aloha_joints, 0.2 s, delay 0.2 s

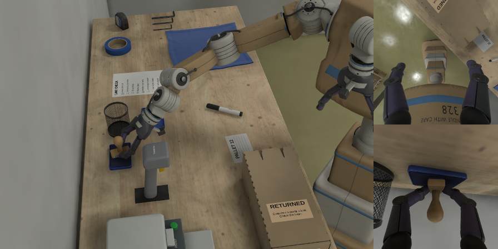R joints 56 49 -47 49 -34 -36 -3, 593 -622 33, 58 -40 -71, 57 82 0, 23, tips 0 -20 145, 0 20 146. L joints 155 -18 -132 76 -26 72 -65, 347 -15 319, 0 0 -100, 0 -100 0, 126, tips 0 75 146, 0 -74 147. Torso joints 555. Camera 1243 212 1098, -56 -47 -68, -62 79 -4
[2.707, -0.312, -2.307, 1.328, -0.453, 1.260, -1.136, 1.00, 0.000, 0.075, 0.146, 0.000, -0.074, 0.147, 0.974, 0.855, -0.818, 0.864, -0.602, -0.630, -0.048, 0.19, 0.000, -0.020, 0.145, 0.000, 0.020, 0.146, 0.555]

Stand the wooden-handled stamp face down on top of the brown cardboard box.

[2.707, -0.312, -2.307, 1.329, -0.453, 1.260, -1.135, 1.00, 0.000, 0.075, 0.146, 0.000, -0.074, 0.147, 0.928, 0.963, -0.795, 1.034, -0.684, -0.503, -0.083, 0.07, 0.000, 0.001, 0.135, 0.000, -0.012, 0.130, 0.555]
